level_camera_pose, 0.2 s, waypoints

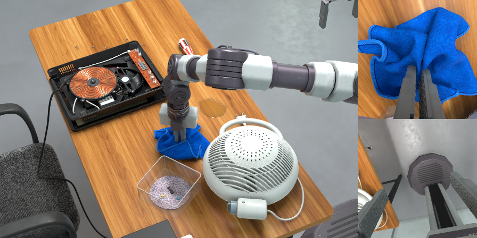R 431 1109 1425, 0 100 0, 92 0 39, 104. L -52 1401 1212, 0 100 0, 98 0 -20, 8. Camera 2171, -3 73 68, 100 4 0
R608777606500600500592500539104 L487850553500600500598500480008

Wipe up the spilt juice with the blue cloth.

L487850553500600500598500480004
